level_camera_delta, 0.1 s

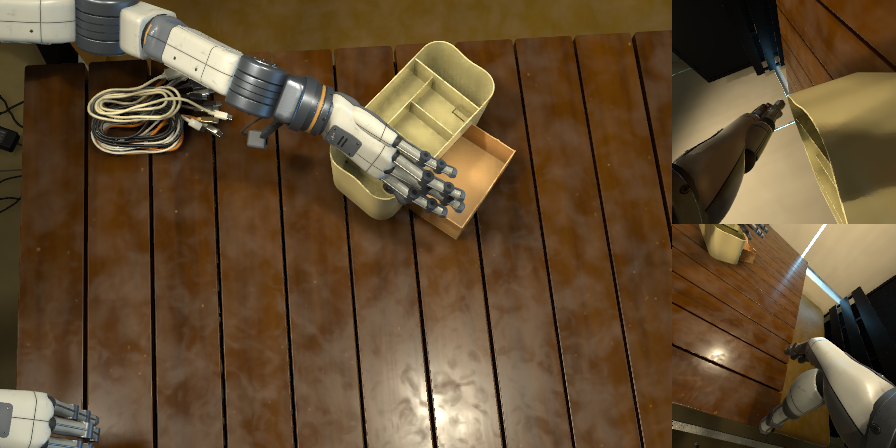R -303 1135 151, 0 100 0, 100 0 -5, 96, tips 15 -12 123, 21 106 124, 4 106 125, -13 107 122, -28 104 102. L 138 1130 502, 84 36 40, -42 -1 91, 28, tips 56 -104 74, 27 -144 97, 5 -151 106, -18 -145 97, -40 -123 85. Camera 1266, 2 95 32, 100 -2 0

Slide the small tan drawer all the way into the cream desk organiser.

R500500500 L487516478494485504501t501500500i501500500m500497496r500499500l500499499
